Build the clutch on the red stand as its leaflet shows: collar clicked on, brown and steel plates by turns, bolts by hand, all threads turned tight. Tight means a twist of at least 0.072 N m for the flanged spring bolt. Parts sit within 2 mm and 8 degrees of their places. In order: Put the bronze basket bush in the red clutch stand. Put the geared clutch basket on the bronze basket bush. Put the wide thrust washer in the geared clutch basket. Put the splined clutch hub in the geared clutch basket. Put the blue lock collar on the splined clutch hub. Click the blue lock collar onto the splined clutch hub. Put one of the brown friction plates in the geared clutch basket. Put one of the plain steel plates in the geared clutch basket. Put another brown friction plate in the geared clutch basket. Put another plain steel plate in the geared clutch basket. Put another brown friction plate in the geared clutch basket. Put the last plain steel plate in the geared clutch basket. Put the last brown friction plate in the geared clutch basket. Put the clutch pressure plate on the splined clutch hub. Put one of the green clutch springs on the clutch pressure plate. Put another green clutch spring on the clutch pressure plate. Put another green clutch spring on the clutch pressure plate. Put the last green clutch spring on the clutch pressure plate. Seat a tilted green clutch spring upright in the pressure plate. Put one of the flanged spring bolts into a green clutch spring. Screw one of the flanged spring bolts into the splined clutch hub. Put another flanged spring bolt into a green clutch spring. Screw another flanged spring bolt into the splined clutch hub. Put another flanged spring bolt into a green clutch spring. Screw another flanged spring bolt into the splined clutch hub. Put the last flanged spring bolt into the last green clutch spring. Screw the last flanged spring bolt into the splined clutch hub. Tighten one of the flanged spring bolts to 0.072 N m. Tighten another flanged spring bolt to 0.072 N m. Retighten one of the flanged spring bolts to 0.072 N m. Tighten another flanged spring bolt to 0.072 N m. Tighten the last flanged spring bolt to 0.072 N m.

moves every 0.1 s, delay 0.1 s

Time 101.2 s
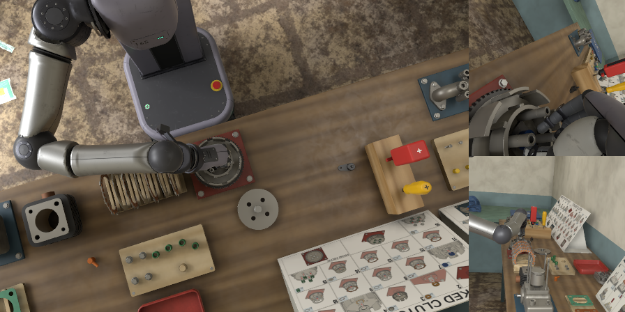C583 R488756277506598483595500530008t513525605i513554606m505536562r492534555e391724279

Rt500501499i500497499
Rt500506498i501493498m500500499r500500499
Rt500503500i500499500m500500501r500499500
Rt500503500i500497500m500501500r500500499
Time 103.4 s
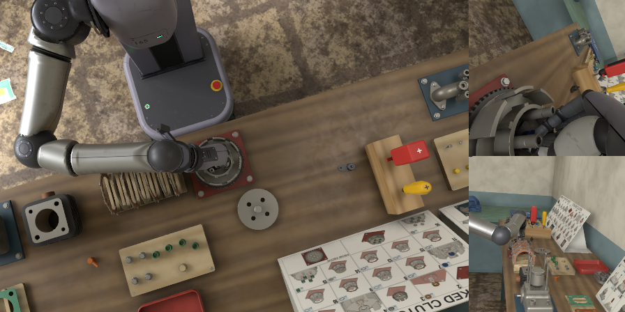C583 R488758277507598481595499530000t512531604i513548605m505537559r492534552e391726280

R500494501t500494500i499506500m500500502r500500502
Rt500489501i499511501m500501503r500500504
Rt500489501i499511501m500500502
Rm500500502
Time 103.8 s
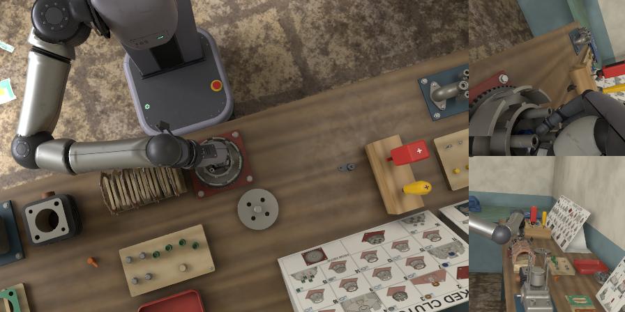C583 R488757277508597475595500530005t513527604i513552605m506537560r492534554e390724280

hold
hold
R500500501m500500501
R500505501
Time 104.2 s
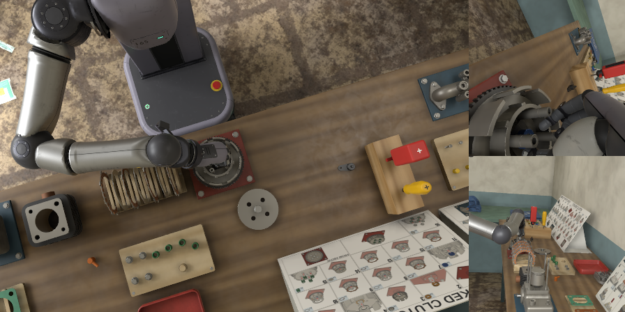C583 R488757277508597475595500530014t513521604i513558605m506537562r492534556e390724280

R500510501t500505500i500497500
R501510501i500496500
Rt500505500i500496500
Rt500504500i500496500
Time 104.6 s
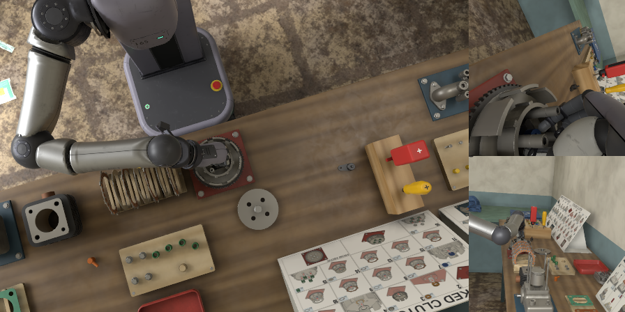C583 R488759277508597475595500530010t513524604i513556605m506537562r492534556e390725280

Rt500499500i500496500
Rt500502499i500498499
Rt501508498i501493498m500500499r500500499
Rt501514496i502489496m500500497r500500497
Rt501516495i502487496
R500498501t501510497i501492498m500500497
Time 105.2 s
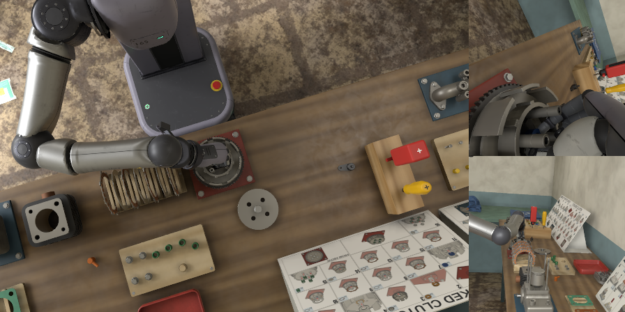C583 R488760277508597475595500530007t513525604i513553605m506537561r492534555e390725280

R500496501t501507498i501495499m500500497r500500498e501501500
Rr500500498e501501500
R501496501i501493498m500500497r500500498
Rt501505499r500500498
